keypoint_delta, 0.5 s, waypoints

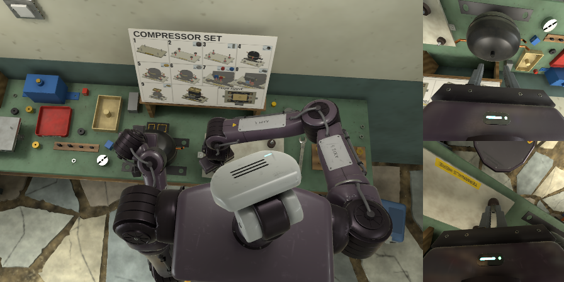R 18 1282 339, -1 100 0, -85 0 -53, 11. L -211 1128 392, 3 91 41, -100 0 6, 44. Base. Camera 1339, 0 95 32, 100 0 0

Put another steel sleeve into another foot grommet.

R501504500498500498506500502 L500500500 B500500500
